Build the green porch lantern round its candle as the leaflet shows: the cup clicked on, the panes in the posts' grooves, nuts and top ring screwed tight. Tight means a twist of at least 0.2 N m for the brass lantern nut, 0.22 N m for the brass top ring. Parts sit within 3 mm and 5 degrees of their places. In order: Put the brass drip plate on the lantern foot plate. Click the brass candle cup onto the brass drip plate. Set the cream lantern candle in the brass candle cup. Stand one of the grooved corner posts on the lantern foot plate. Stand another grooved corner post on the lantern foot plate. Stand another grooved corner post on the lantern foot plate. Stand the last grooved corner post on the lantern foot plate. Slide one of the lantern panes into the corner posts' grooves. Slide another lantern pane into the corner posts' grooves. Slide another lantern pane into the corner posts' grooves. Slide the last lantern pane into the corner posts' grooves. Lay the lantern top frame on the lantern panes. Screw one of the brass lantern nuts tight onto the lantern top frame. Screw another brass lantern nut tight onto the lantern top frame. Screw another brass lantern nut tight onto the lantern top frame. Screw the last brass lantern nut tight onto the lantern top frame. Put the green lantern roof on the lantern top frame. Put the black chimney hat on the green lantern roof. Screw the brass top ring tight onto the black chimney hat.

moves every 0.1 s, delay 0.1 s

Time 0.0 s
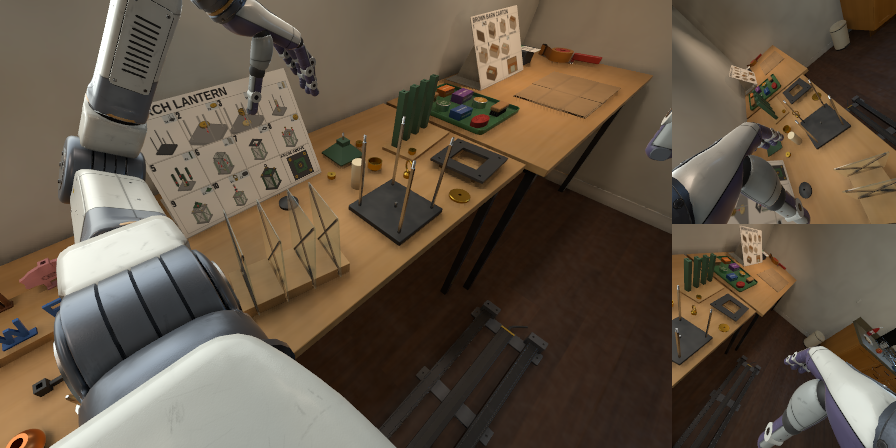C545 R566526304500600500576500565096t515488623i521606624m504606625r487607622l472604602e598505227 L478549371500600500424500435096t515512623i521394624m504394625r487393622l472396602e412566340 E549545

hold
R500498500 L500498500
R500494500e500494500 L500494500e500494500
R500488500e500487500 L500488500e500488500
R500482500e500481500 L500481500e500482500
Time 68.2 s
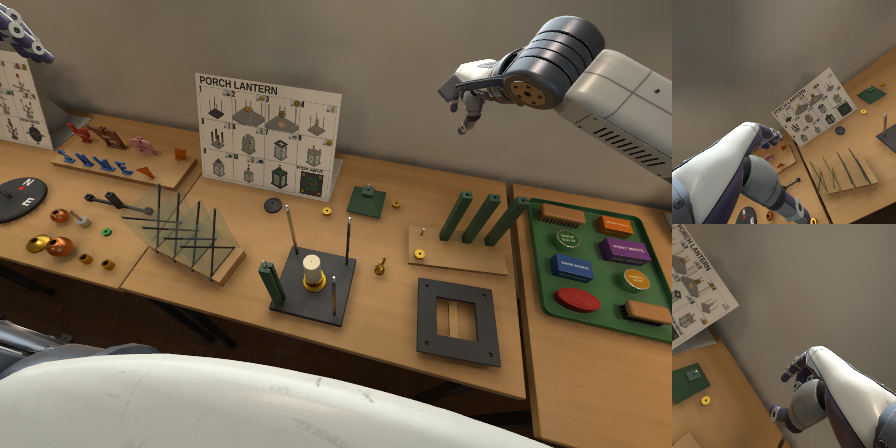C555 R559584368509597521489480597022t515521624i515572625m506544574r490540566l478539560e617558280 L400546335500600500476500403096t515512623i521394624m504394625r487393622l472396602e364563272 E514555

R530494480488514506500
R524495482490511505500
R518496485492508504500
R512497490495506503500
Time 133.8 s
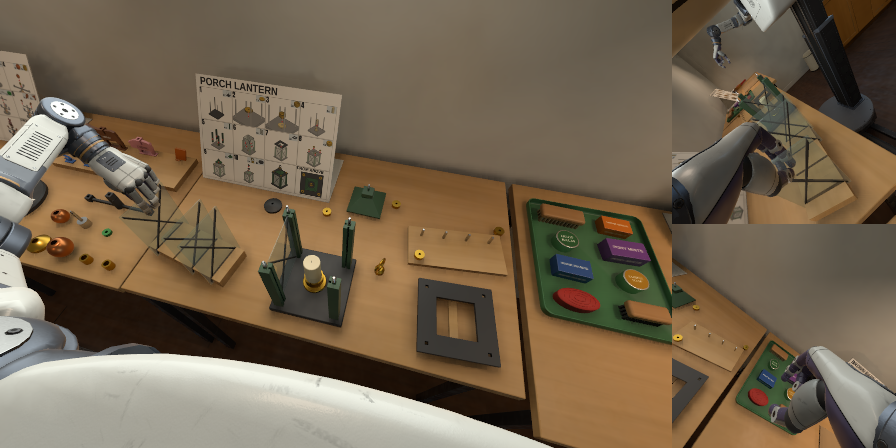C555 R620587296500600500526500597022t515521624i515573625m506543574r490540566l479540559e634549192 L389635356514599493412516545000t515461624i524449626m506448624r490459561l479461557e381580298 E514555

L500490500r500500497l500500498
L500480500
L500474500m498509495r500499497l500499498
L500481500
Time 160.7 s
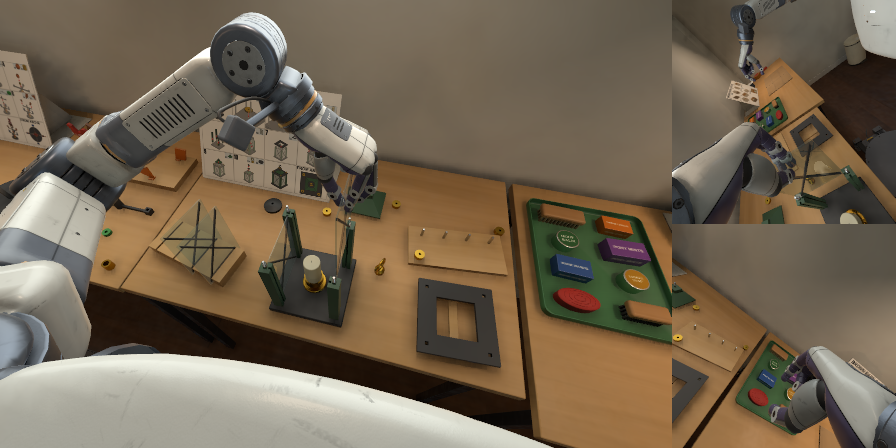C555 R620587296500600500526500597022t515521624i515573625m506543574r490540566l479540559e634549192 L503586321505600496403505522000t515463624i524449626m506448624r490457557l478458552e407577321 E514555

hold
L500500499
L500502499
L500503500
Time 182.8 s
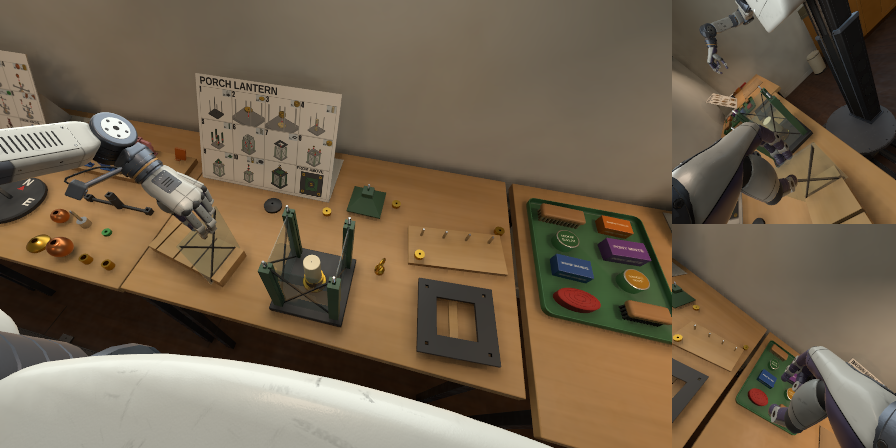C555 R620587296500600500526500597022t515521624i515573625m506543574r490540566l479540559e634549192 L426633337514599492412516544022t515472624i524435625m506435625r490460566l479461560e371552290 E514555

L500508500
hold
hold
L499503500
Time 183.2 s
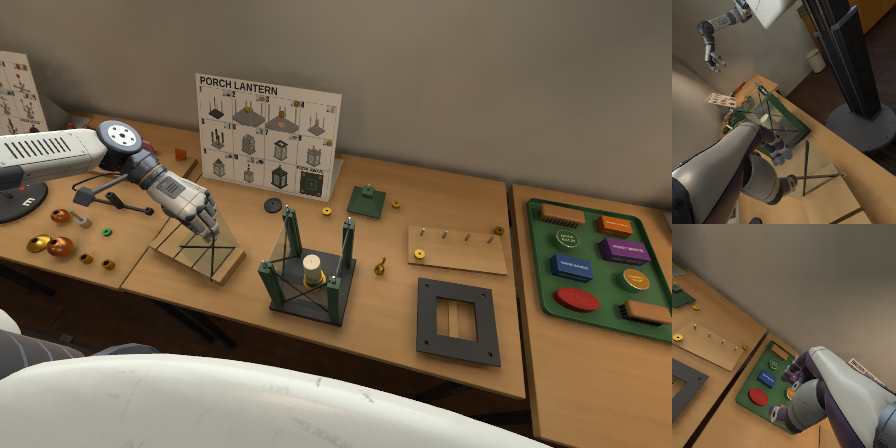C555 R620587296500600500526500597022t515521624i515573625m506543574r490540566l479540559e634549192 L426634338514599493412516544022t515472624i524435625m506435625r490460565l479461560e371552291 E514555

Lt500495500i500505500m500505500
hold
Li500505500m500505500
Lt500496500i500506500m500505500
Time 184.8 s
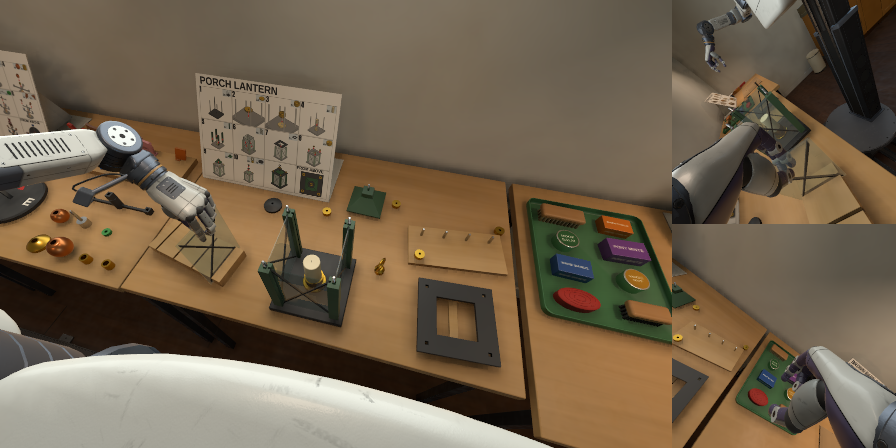C555 R620587296500600500526500597022t515521624i515573625m506543574r490540566l479540559e634549192 L426634338514599493412516544000t515462624i524449626m506448625r491460562l479461556e371552291 E514555

L500486500r500500497l500500498
L500476500r500499497l500500498
L500477500
L500487499r500499498l500499498
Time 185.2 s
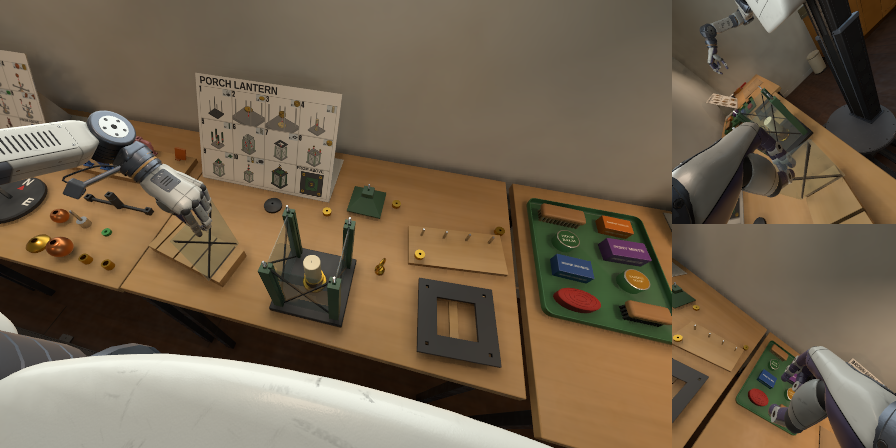C555 R620587296500600500526500597022t515521624i515573625m506543574r490540566l479540559e634549192 L426628337514599493412516544000t515462624i524449626m506448625r490459558l479460553e370552289 E514555

L500496500
hold
Lr499499499l500499499
L501496500500501500500
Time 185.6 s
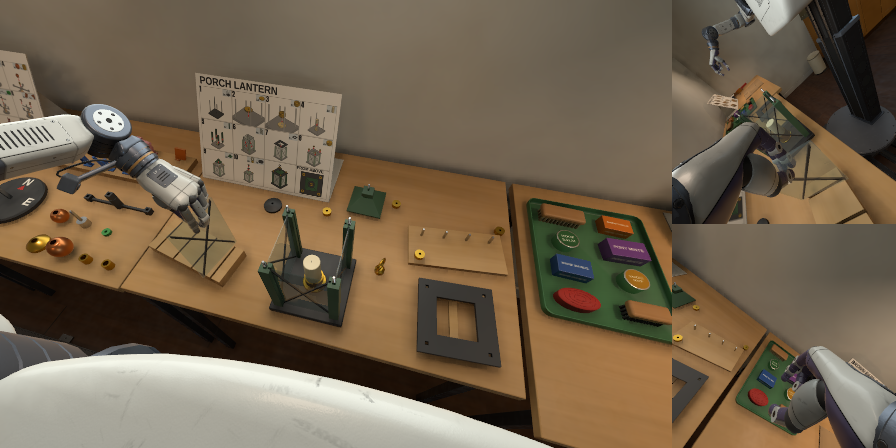C555 R620587296500600500526500597022t515521624i515573625m506543574r490540566l479540559e634549192 L426626337514599493412516544000t514462624i524449626m506448625r490458557l478459552e369551287 E514555

L507481500500508501500t501490497i499504498
L514464500500515501500m500503498r500499499
L518455501500519500500t501491497i499503499
L519454501500520500500i500501499e511486518
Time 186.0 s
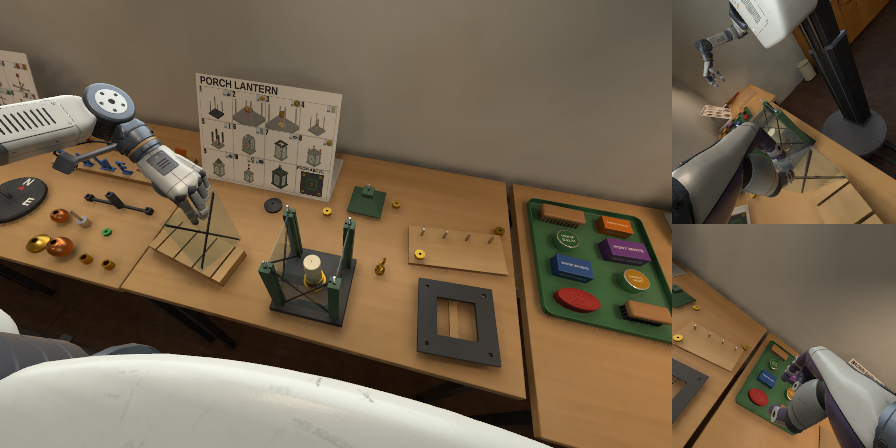C555 R620587296500600500526500597022t515521624i515573625m506543574r490540566l479540559e634549192 L430617337512599491419515556000t514463624i523451625m507447625r490457556l478458551e370550290 E514555

L519455500499520501500t502490497m499504498e514484522
L521456500499519501500e516484523
L523457499499519501500e519484525
L526458500500520501500e521483525
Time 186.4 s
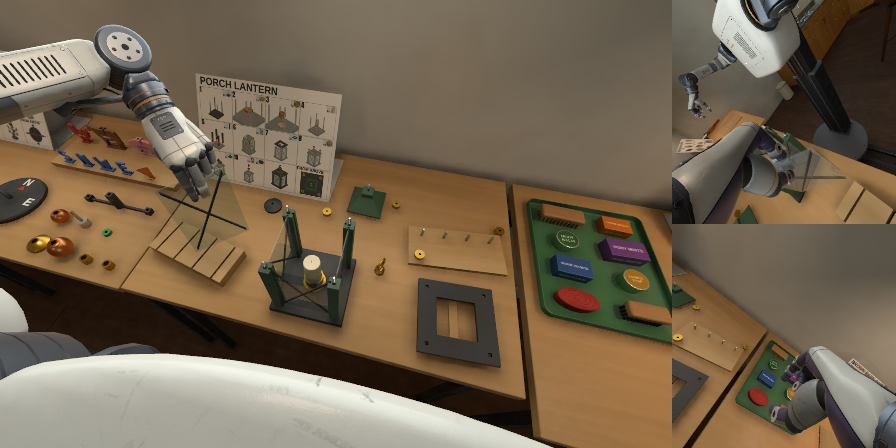C555 R620587296500600500526500597022t515521624i515573625m506543574r490540566l479540559e634549192 L438598337509599488437515577000t514463624i524451625m506447625r490457556l478458551e376545298 E514555

L530461499500520500500e525482527
L534464499500519500500t503491497r500500501e528482527
L538468500500519501500e533482529
L541473500500519501500e538483530
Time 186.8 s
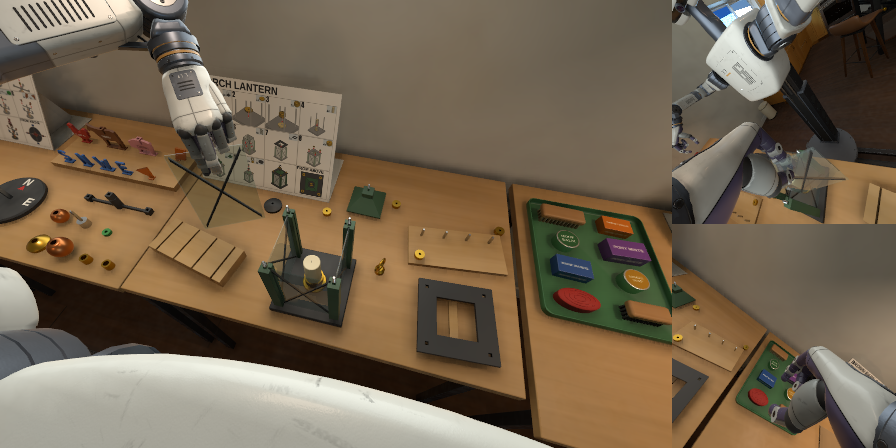C555 R620587296500600500526500597022t515521624i515573625m506543574r490540566l479540559e634549192 L450582337504599487461514591000t514463624i524451625m506447625r490457556l478458551e385537308 E514555

L544478501500520500500e542484529
L546482502500520500500e547485528
L547486502500520500500e551486526
L547491503500519501500e553490523
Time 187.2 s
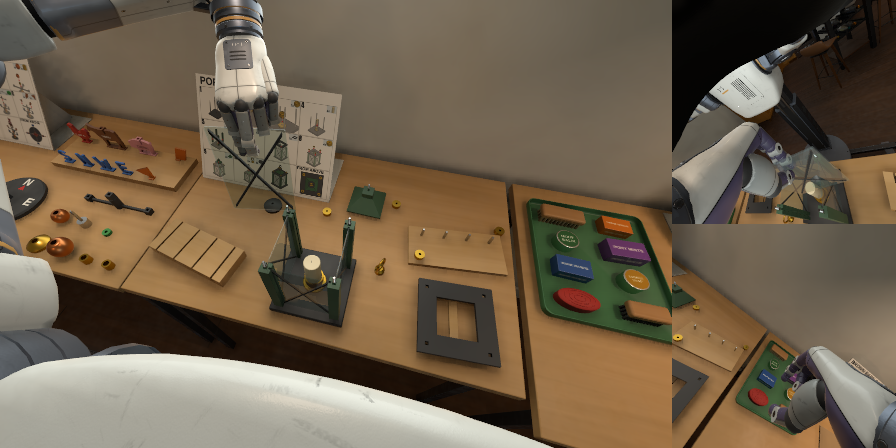C555 R620587296500600500526500597022t515521624i515573625m506543574r490540566l479540559e634549192 L471573338499599486492513599000t514463624i524451625m506447625r490457557l478458551e408529323 E514555

L547497503500519501500e555495521
L545504503500518500500t502490497i500499500e554500518
L534515502501515500500e541504512
L520524501501512500500
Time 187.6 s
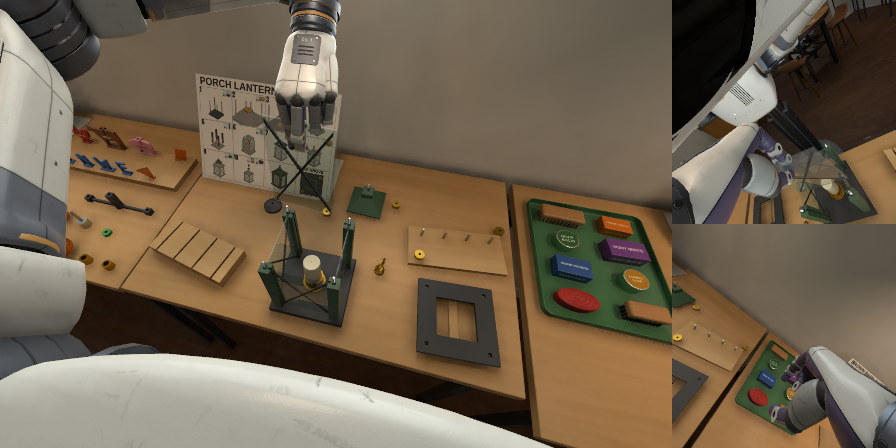C555 R620587296500600500526500597022t515521624i515573625m506543574r490540566l479540559e634548192 L487574339495599487515514598000t514463624i524451625m506447625r490457557l478458551e425528329 E514555

L508529501501507500500
L501529500
L499519500
hold
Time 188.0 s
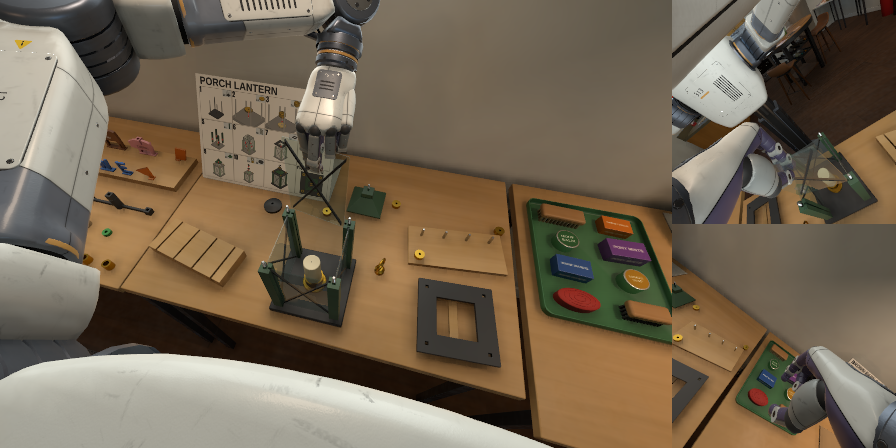C555 R620587296500600500526500597022t515521624i515573625m506543574r490540566l479540559e634549192 L490586339494599488523513596000t514463624i523451625m506447625r490457557l478458551e432534332 E514555

hold
hold
hold
L500499500500497499500
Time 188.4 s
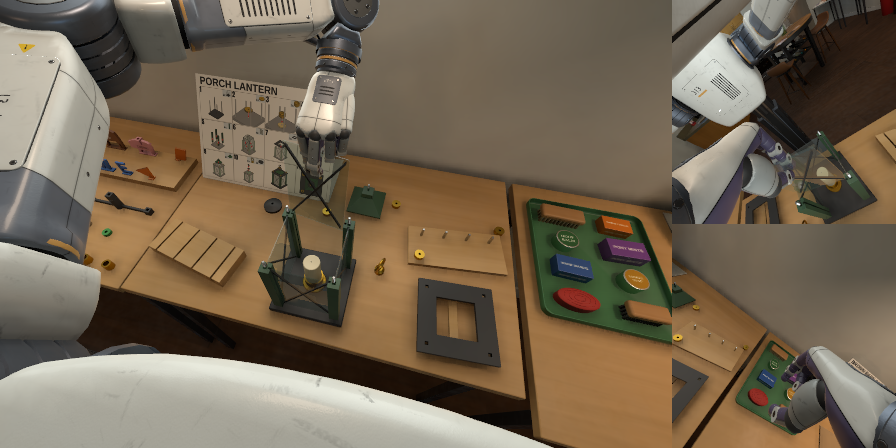C555 R620587296500600500526500597022t515521624i515573625m506543574r490540566l479540559e634549192 L490586339494599488523513597000t514463624i523451625m506447625r490457557l478458551e432534332 E514555

L499498501501494499500
L499498501501492499500e492497498
L500499501501492499500
L500500501502492499500
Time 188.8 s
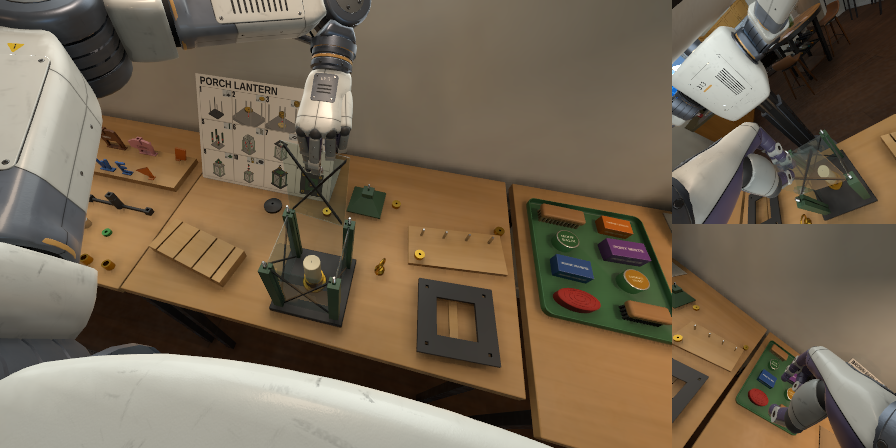C555 R620587296500600500526500597022t515521624i515573625m506543574r490540566l479540559e634549192 L490586339496599489515511598000t514463624i523451625m506447625r490457557l478458551e430534332 E514555

L500500501502492499500
hold
L500499500
hold
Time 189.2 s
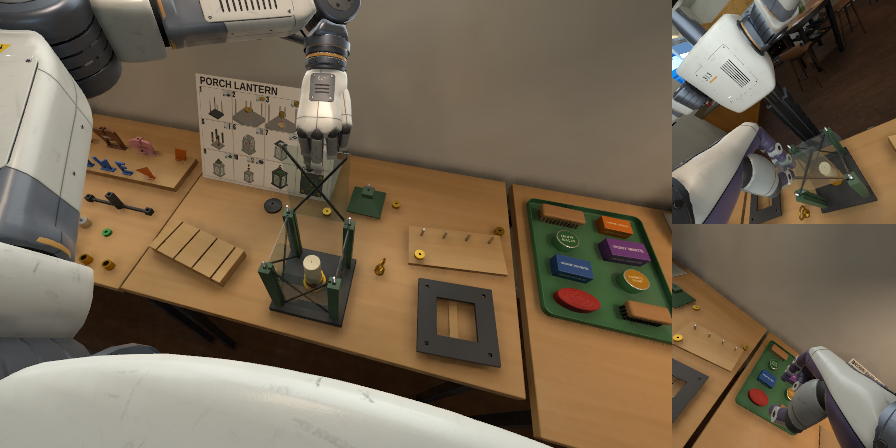C555 R620587296500600500526500597022t515521624i515573625m506543574r490540566l479540559e634549192 L491586340498600491506509599000t514463624i523451625m506447625r490457557l478458551e427534331 E514555

hold
hold
L500500501
hold
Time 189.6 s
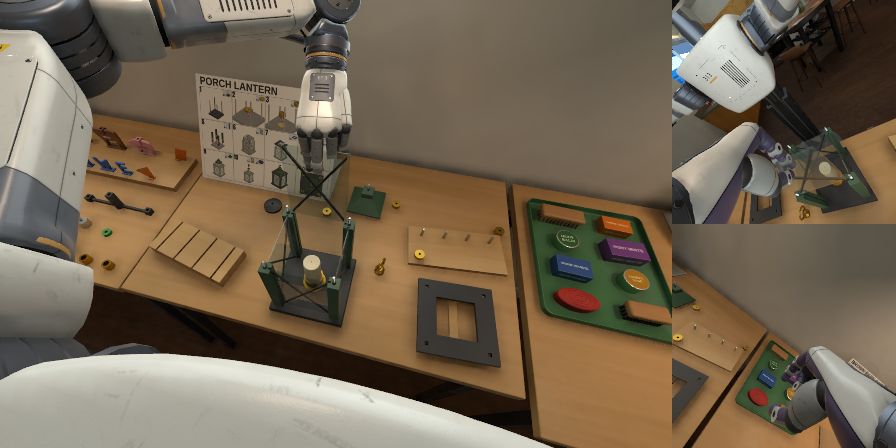C555 R620587296500600500526500597022t515521624i515573625m506543574r490540566l479540559e634549192 L490586340498600491507509599000t514463624i523451625m506447625r490457557l478458551e427534331 E514555

L500501501
hold
hold
hold
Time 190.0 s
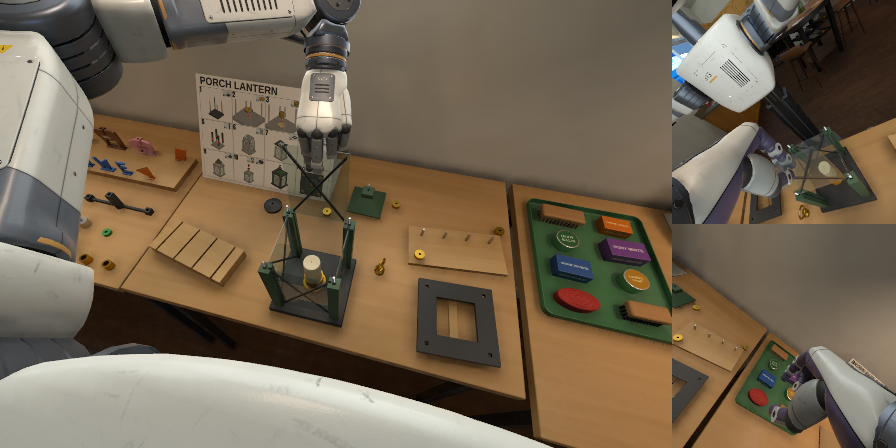C555 R620587296500600500526500597022t515521624i515573625m506543574r490540566l479540559e634549192 L490586340498600491507509599000t514463624i523451625m506447625r490457557l478458551e427534331 E514555

hold
hold
L500500500
L500501500
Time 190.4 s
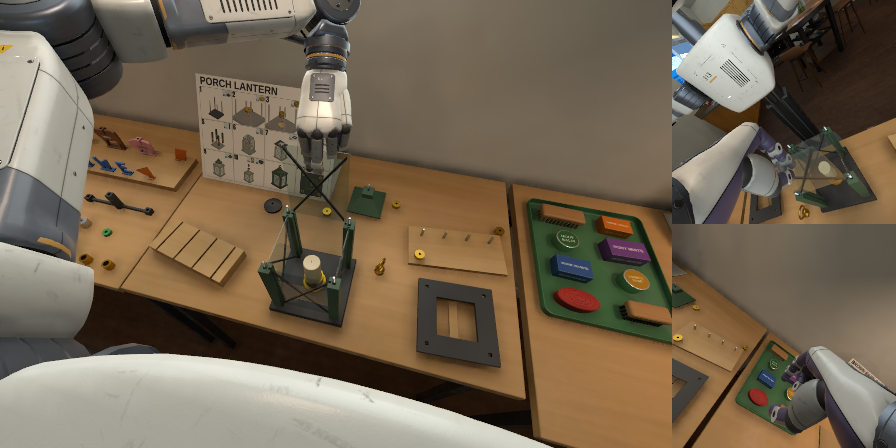C555 R620587296500600500526500597022t515521624i515573625m506543574r490540566l479540559e634549192 L490586340498600491507509599000t514463624i523451625m506447625r490457557l478458551e427534331 E514555

L500503500
L500503500
L500503500
L500503500
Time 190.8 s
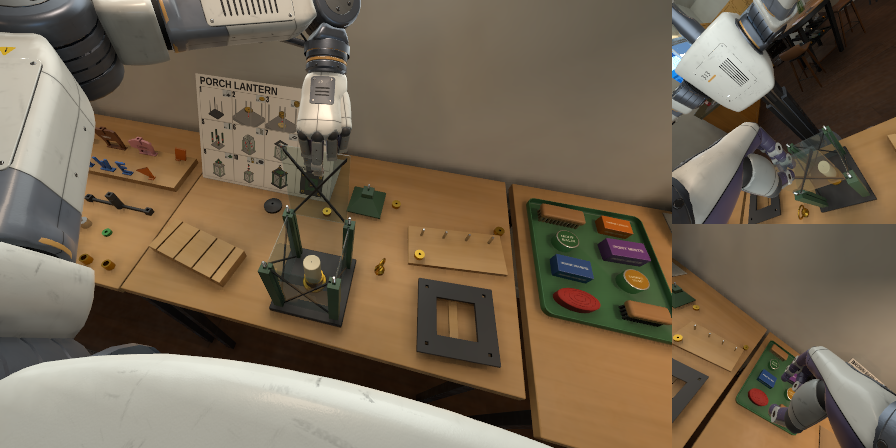C555 R620587296500600500526500597022t515521624i515573625m506543574r490540566l479540559e634549192 L490587340498600491507509599000t514463624i523451625m506447625r490457557l478458551e427535331 E514555

L500503500
L500503500
L500502500
L500501500
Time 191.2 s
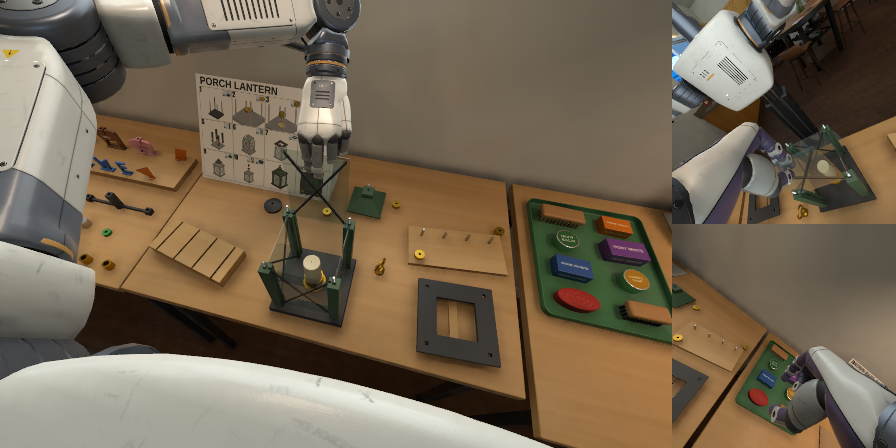C555 R620587296500600500526500597022t515521624i515573625m506543574r490540566l479540559e634549192 L490589340498600491507509599000t514463624i523451625m506447625r490457557l478458551e427535331 E514555

hold
hold
hold
L500509499e500501500
L500520499e500506501
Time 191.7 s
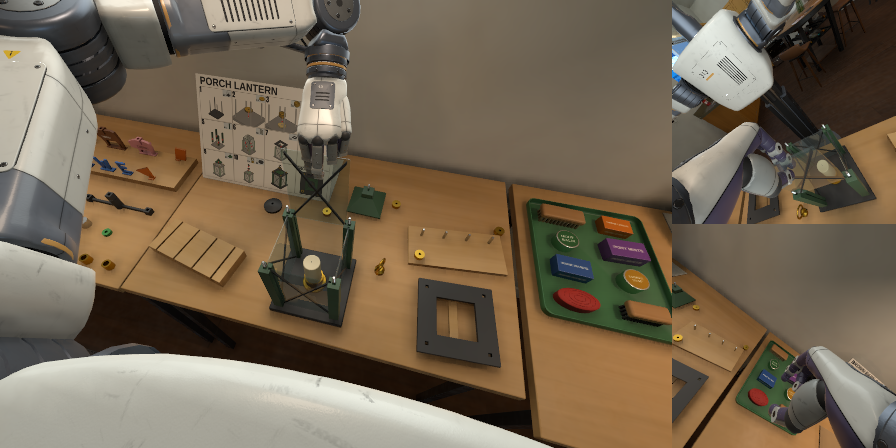C555 R620587296500600500526500597022t515521624i515573625m506543574r490540566l479540559e634549192 L490589340498600491507509599000t514463624i523451625m506447625r490457557l478458551e427536332 E514555

L499531498e500512502
L499538498e499517502
L499541498e500519502
L500540498e502518502
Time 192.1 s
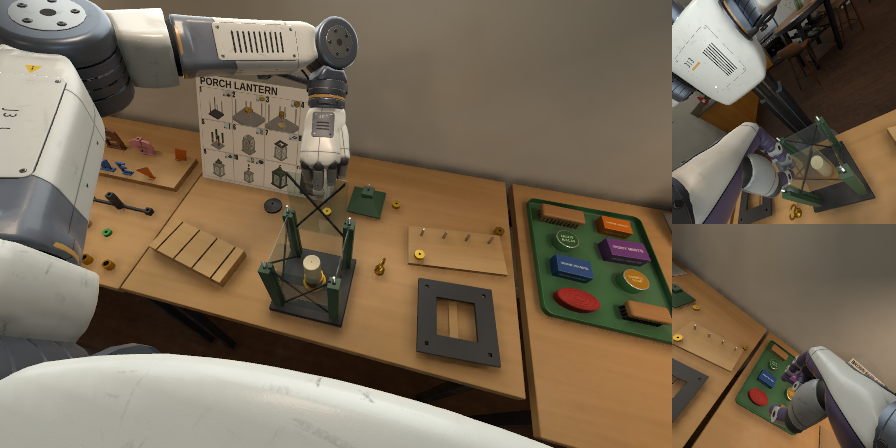C555 R620587296500600500526500597022t515521624i515573625m506543574r490540566l479540559e634549192 L490605339498600491507510599000t514463624i524450625m506447625r490457557l478458551e428542333 E514555

L500540498e503520502
L500539499e504521502
L500540499e504519501
L500537500e506518501
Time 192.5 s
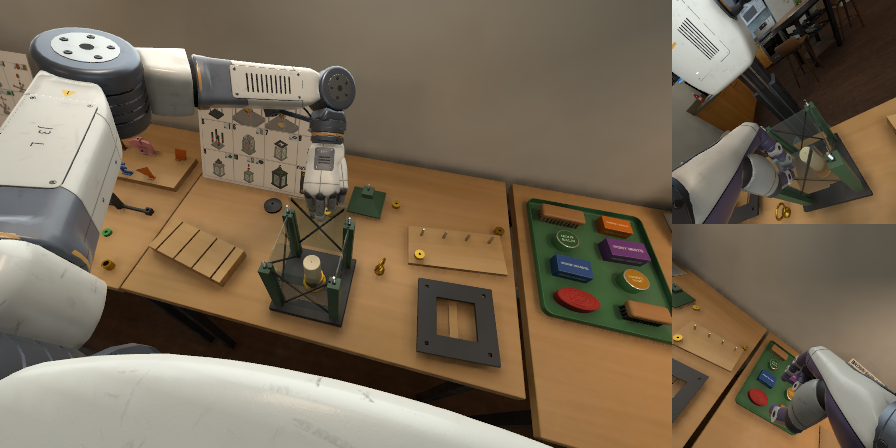C555 R620587296500600500526500597022t515521624i515573625m506543574r490540566l479540559e634549192 L490622339498600490507510599000t514463624i524450625m506447625r490457557l478458551e430550333 E514555

L499529500e503515500
L500519500e503510500
L500510500
L500506500
